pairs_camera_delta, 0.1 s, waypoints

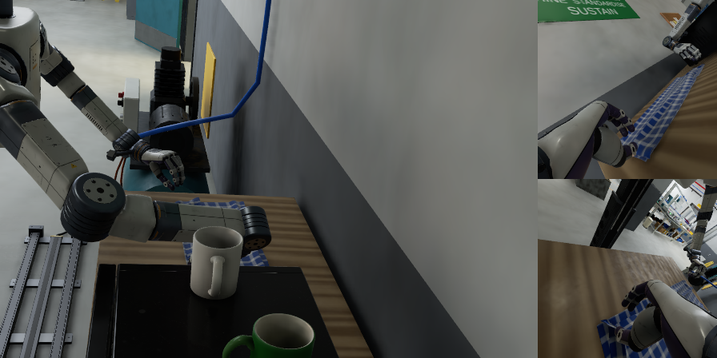R -143 251 1455, -9 92 37, -78 -30 55, 35, tips 15 22 124, 24 72 125, 6 72 125, -10 41 66, -21 39 59. L -284 15 2007, 50 86 -5, -68 43 60, 16, tips 15 -31 124, 24 -62 125, 6 -62 125, -10 -40 66, -21 -39 59. Base. Camera 860, 12 -92 -38

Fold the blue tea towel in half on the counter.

R: position x=-10 y=-24 z=-12 rotation rx=+0.7 ry=+0.2 rz=-0.1 grip=+1 thumb thumb_x=+0 thumb_y=+0 thumb_z=+0 index index_x=+0 index_y=+0 index_z=+0 middle middle_x=+0 middle_y=+1 middle_z=+0 ring ring_x=+0 ring_y=+0 ring_z=-1 little little_x=+0 little_y=+0 little_z=+0 | L: position x=-6 y=-31 z=-7 rotation rx=-0.1 ry=+0.1 rz=+0.0 grip=+1 thumb thumb_x=+0 thumb_y=+0 thumb_z=+0 index index_x=+0 index_y=+0 index_z=+0 middle middle_x=+1 middle_y=-1 middle_z=+1 ring ring_x=+0 ring_y=+0 ring_z=+0 little little_x=+0 little_y=+0 little_z=+0 | base forward=+0 left=+0 turn_left=+0.0
